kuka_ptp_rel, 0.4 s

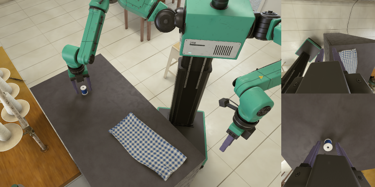R joints 27 120 -67 107 110 -51 -39, 236 -565 28, 0 0 -100, 42 -91 0, 52. L joints 112 28 -111 99 104 -70 115, 509 50 135, 11 -9 -99, 75 -65 14, 29. Torso joints 858. Camera 888 -207 872, -61 -7 -79, -12 99 0

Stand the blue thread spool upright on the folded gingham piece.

R: PTP_REL {A1 -0.28, A2 -0.65, A3 -0.26, A4 -0.28, A5 -0.43, A6 0.54, A7 0.26}
